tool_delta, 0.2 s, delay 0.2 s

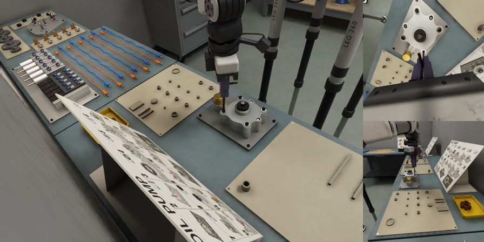R 63 400 492, 0 100 1, 1 1 -100, 4. Base. Camera 527, -9 71 70, 99 13 0

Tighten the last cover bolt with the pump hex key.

R500500503500500500496
